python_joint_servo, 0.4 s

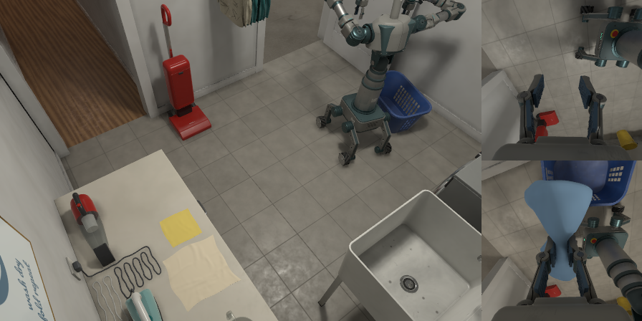R joints 144 88 -117 132 -78 101 -45, 340 -378 888, -1 0 -100, -100 0 1, 15. L joints 127 14 -98 102 114 -83 -5, 429 -29 928, 0 -1 -100, -100 0 0, 55. Torso joints 204. Base. Camera -1594 1551 2310, 57 -19 -80, -31 -95 0
right.servo_j([2.508, 1.536, -2.044, 2.312, -1.366, 1.759, -0.778])
right.gripper.move(0.015)
left.servo_j([2.208, 0.252, -1.712, 1.788, 1.985, -1.447, -0.089])
left.gripper.move(0.055)
torso.move(0.204)
base.move(0.000, 0.000, 0.000)

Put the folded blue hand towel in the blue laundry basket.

right.servo_j([2.329, 1.696, -2.123, 2.375, -1.609, 1.632, -0.860])
right.gripper.move(0.009)
